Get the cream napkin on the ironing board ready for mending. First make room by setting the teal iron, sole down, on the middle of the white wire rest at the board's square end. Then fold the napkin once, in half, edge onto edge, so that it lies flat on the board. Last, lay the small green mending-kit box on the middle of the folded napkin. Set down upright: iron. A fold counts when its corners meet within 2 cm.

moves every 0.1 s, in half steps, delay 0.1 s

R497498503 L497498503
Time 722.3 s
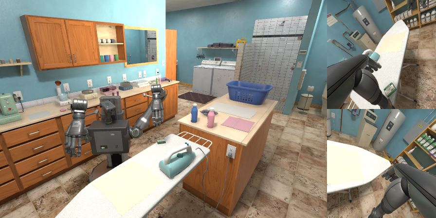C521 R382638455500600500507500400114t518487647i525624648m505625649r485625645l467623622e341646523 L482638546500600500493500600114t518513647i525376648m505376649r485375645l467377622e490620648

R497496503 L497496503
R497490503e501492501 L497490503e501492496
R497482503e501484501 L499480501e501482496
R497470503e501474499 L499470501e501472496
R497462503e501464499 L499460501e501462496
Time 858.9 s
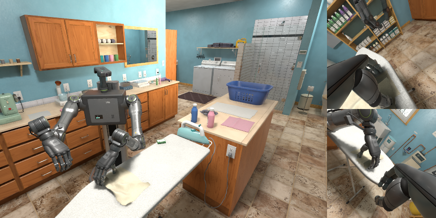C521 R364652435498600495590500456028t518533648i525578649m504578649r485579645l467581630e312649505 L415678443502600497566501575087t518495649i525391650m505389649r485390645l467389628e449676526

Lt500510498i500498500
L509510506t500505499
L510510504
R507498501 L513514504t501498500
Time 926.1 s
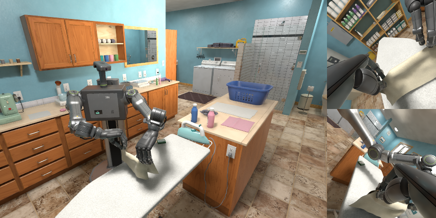C521 R435646468540591504580463547000t518545649i526559649m505559650r485558645l467560630e349632515 L474645434509599493564499577000t519451647i525428648m505440650r485439645l468437630e483634527

R467548462490502513500 L460544455t499495498i500502500
R463550464489502511500 L458550457t499493498i500503500m500505498
R461550465489502509500 L458552459t500492497i500504499
R461550468487502507500 L457552461t500490496i499504498m501506497l500501500
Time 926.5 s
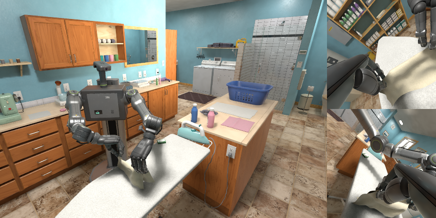C521 R430654461534594498583471548000t518545649i526559649m505559650r485558645l467560630e348629514 L468652425509599493564499577000t519450647i525429649m504440650r485439645l468437630e476634523

R463550469487502507500 L459552462t500488496i499505499m501507497r500501500
R461550471487502507500 L459552462t500487495i499505498
R463548472486502509500 L459550465
R463544475486502509500 L460548467
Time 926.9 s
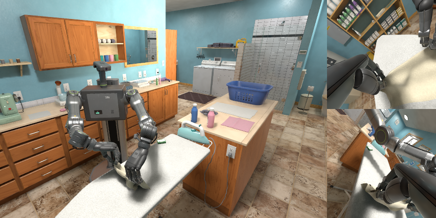C521 R424663455530595491585478549000t518545649i526559649m505559650r485558645l467560630e345630513 L462662418509599493564499577000t520449647i524430648m505440650r485440645l468437630e469634520

R464540476486502509500 L459542468
R466538478487502507500 L461540471
R467534479487500507500 L460536472
R469530481489500506500 L463532475497500497500
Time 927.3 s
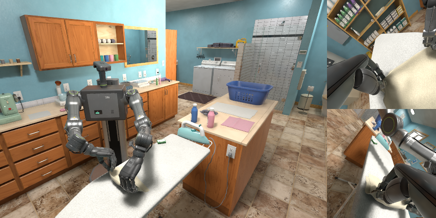C521 R419670449525595484586485549000t518545649i526559649m505559650r485558645l467560630e343633513 L456669412509599493564499577000t520449647i524430648m505440650r485440645l468438630e461632516

R470526482 L466528478496500496500
R473522485494502503500 L470524482494500494500
R476518488 L474520486494498494500
R480514492 L476514490494500494500t499490497i500504499
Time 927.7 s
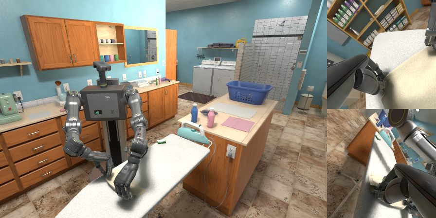C521 R415675445523595480586490550000t518545649i526559649m505559650r485558645l467560630e342634512 L451675407511599491564499577000t520449647i524430648m505440650r485440645l468438630e455627514

R483510495 L482510496t499495498i500502500m500506497
R487506499 L487506499496500496500t498497499i501501500m500505498
hold
hold
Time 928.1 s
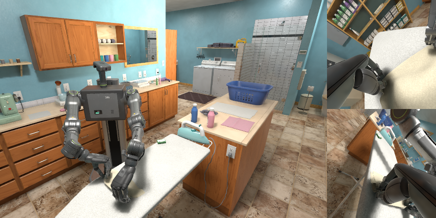C521 R413677443523595479586490549000t518545649i526559649m505559650r485558645l467560630e341632511 L449677405514598489563499577000t520449647i525429648m504441650r485440645l468438630e451625513

hold
hold
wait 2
R494494506501500501500 L496490510
R497486506501502501500 L497484511
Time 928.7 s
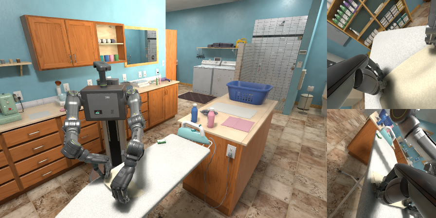C521 R413677443523595479586490549000t518545649i526559649m505559650r485558645l467560630e341632511 L448677405514598489563500577000t520449647i525430648m504441650r485440645l468438630e451626513

R497472506504504501500 L500470514
R499460510507508501500 L503458517
R502442513507508501500 L506442520499500501500
R504428516507508499500 L510426521t499495498
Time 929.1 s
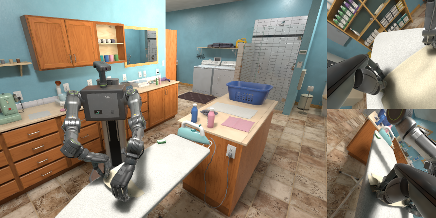C521 R413674443521596481587490547000t518545649i526559649m505559650r485558645l467560630e341629511 L449674405514598489563500577000t520449647i525429648m504441650r485440645l468438630e453628513

R507416518507504496500 L514412522t499493497i499503499m501505497
R510408521508502491500 L519402524t499492497
R514406525508500489500 L522400527t499490497i500504499m501506497
R519408529507498487500 L529400531t499489496i500505499
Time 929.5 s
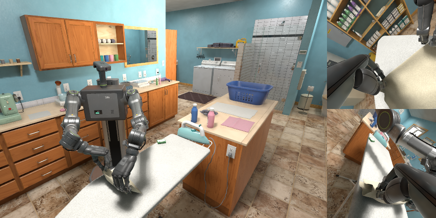C521 R414662445522596484589487544000t518545649i526559649m505559650r485558645l467560630e341625510 L451661408514598488563501577000t520449647i525430648m504441650r485440645l468438630e457628514

R522414535507494487500 L536406538t499487495i500506498
R527420541507490487500 L542412543m501507496l500501500
R533426546508488486500 L547422549
R540434550508488486500 L553430555
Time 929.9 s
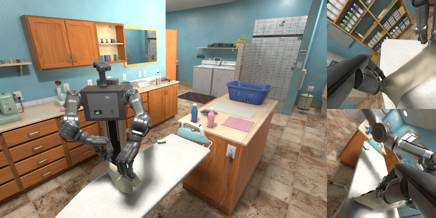C521 R420646450530595489586478546000t518545649i526559649m505559650r485558645l467560630e342620510 L457644414514598488563501577000t520448647i525430648m504441650r485440645l468438630e465623516

R543446556511488486500 L557442559
R547454557513490487500 L560452562
R547468560514492489500 L560466564
R547480560515494487500 L562478566
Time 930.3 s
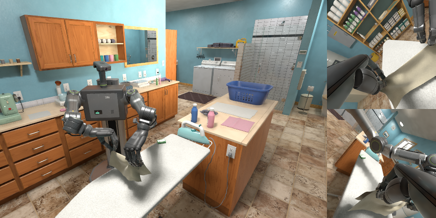C521 R427638457537593496581470550000t518545649i526559649m505559650r485558645l467560630e345618510 L465636422514598487563501577000t520448647i525430648m504440650r485440645l468438630e472624519

R546490559515496487500 L560488567
R545500557515498487500 L559498566
R539504555513498487500 L552504559
R532508548510500487500 L544508552
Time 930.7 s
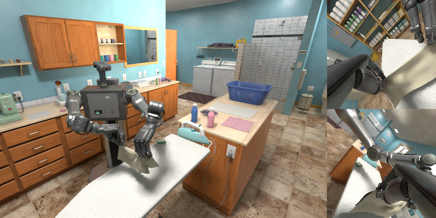C521 R435635467543590505578460549000t518545649i526559649m505559650r485558645l467560630e348622513 L475633433514598488563501577000t520448647i525430648m504440650r485440645l468438630e483628525

R523508536508500489500 L532506539
R514506525506500491500 L522504527
R506502517 L510502515
hold
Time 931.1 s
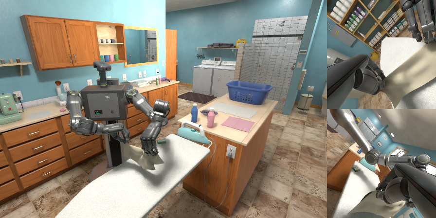C521 R440637473548587509575453547000t518545649i526559649m505559650r485558645l467560630e350629515 L482634440514598488563501577000t520448647i525430648m504440650r485440645l468438630e490631530

Lt499493497i500503499m501506497
Lt498497499i500501500m501505498
hold
hold
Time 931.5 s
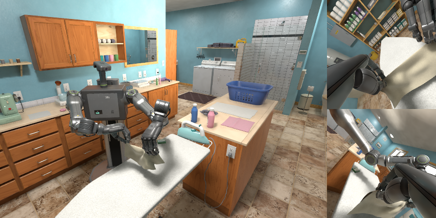C521 R441637474549586510574452547000t518545649i526559649m505559650r485558645l467560630e350631515 L482635440514598488563501577000t521449647i525430648m504441650r485440645l468438630e490632531

hold
hold
hold
hold
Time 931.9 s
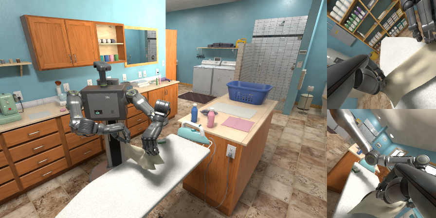C521 R441637474549586510574452547000t518545649i526559649m505559650r485558645l467560630e350631515 L482635440514598488563500577000t521449647i525430649m505441650r485440645l468438630e490632531

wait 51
R497504503501502499500 L499502501
R497512503501502496500 L499510501
R497526503504504493500 L500522500
R497536500506504491500 L499534499501498499500
R494546497506504491500 L494540492
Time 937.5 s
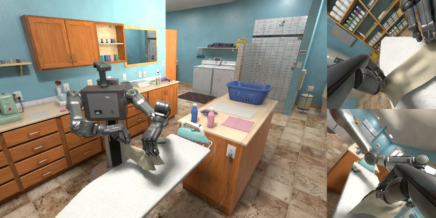C521 R441639474551586510574451546000t518545649i526559649m505559650r485558645l467560630e350633516 L483636440514598488563500577000t521449647i525430649m505441650r485440645l468438630e490633531

R490550490503504494500 L487544485
R480548483499504501500 L478542476
R473540473494504509500 L469540469
R464532465490502516500 L460534461
